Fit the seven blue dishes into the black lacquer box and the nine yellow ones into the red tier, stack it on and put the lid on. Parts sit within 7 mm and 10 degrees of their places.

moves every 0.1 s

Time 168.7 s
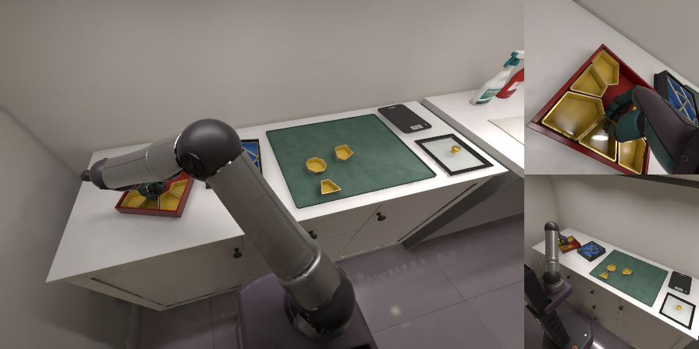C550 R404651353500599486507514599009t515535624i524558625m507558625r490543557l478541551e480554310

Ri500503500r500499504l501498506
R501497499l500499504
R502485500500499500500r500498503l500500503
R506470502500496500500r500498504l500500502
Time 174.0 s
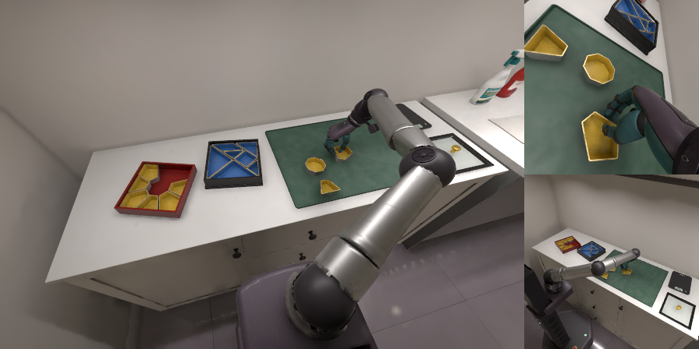C550 R577651410518598499402518501015t515532624i524561625m506562625r490540566l478539560e590584327

hold
R500506499
hold
hold
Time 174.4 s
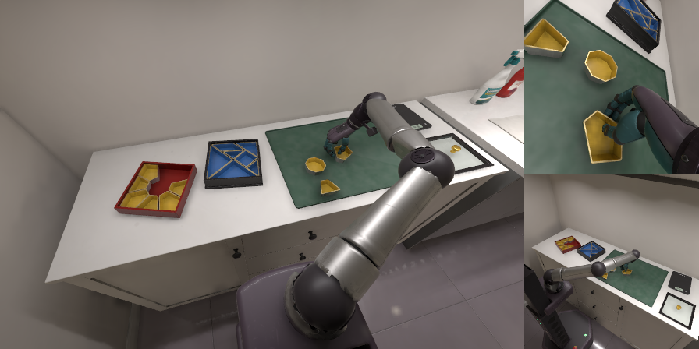C550 R577653411518598499402518501015t515532624i524561625m506562625r490540566l478539560e590585327

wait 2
Rt500505500i500495500m500495500
hold
Rt500505500i500494500m500495500
Rt500505500i500494500m500495500
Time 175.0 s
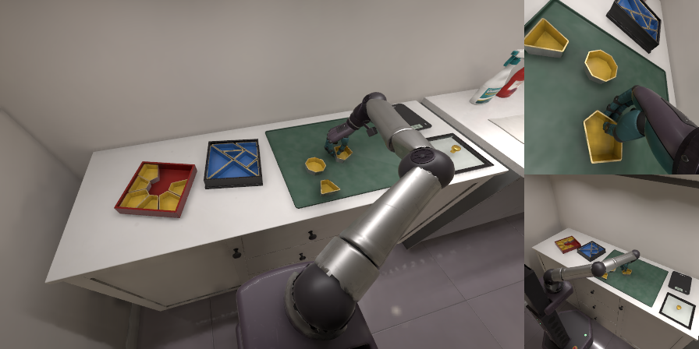C550 R577653411518598499402518501005t515536624i524557626m506557625r490540566l478539560e590585327

Rt500504500i500494500m500495500
Rt500505500m500495500
R500493498t500504499i499497499m500498499
R500484498t501514495i498494497m500495497r500501498l501501498e500496498
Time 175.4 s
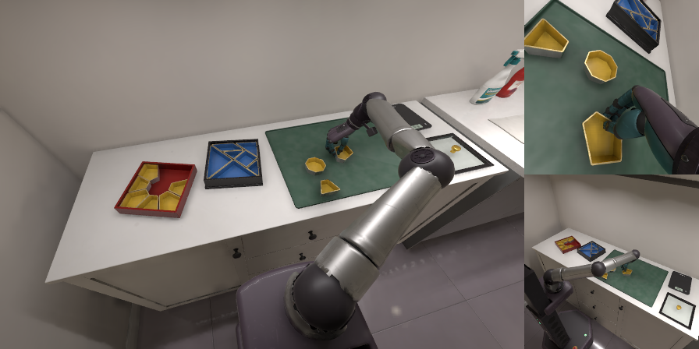C550 R577653411518598499402518501000t515538625i524553626m506553626r490540566l478539560e590585327

R496470498500501500500t502522490i497490495m499491494r500500497e498489496
R489456497501502499500t503523489i497489495m499490494l501500497e496481496
R473453494500503499500t503523490i497488495m499489494r500500497l501500497
R452460490500505499500r500500497
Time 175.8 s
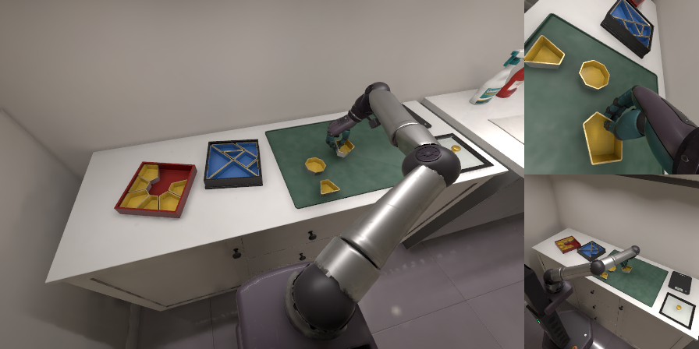C550 R575642410519598499402519503000t515540624i523552625m506553625r490540563l479539557e589580325

R434473487500506500500r500500497l500500498
R423485486500506500500r500500497l500500498
R420493486500506500500
R419497485500506500500r500501497l500501498e484477497
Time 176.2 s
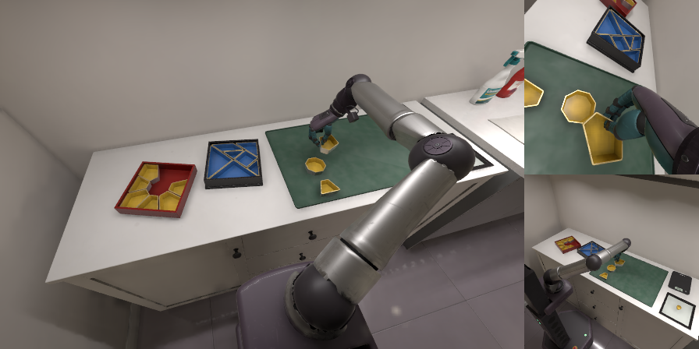C550 R553636406519598498402519509000t515540624i524552625m507553625r490540560l479540554e585570322

R417499484500507501500e482479500
R415499483500507501500e479480503
R413499483501506501500r500501498l500501498e473480507
R413499483501506500500e469481510
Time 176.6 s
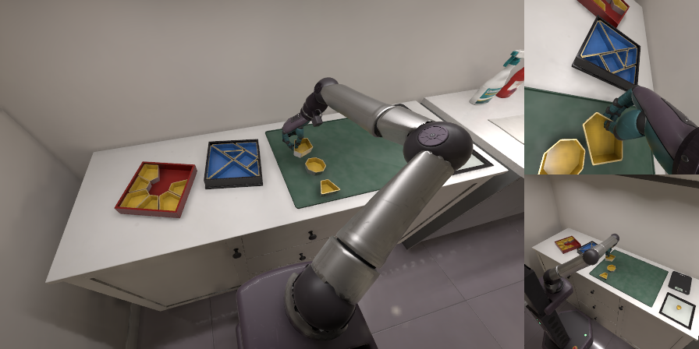C550 R526636401519598496403519516000t515540624i524552625m507553625r490541557l479541552e579563323

R413499484501506500500
R415500484500506500500i497489496r499502499
R415500484500507501500
R415498483500507501500
